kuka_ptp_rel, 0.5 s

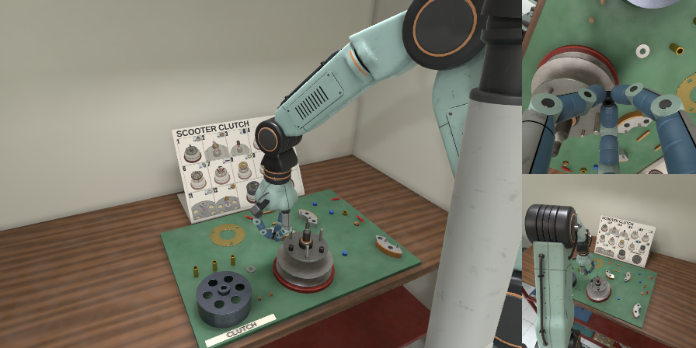R joints -22 15 113 -4 45 20, 391 164 147, 0 0 -100, 100 10 0, 7, tips 0 -12 146, 10 5 147, -10 6 146. Torso joints 280. Base. Camera -172 471 654, 79 -38 -48, -42 -91 1

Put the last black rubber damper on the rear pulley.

PTP_REL {A1 10.75, A2 -3.93, A3 -0.23, A4 1.89, A5 3.68, A6 -11.35}
GRIP(0.0)
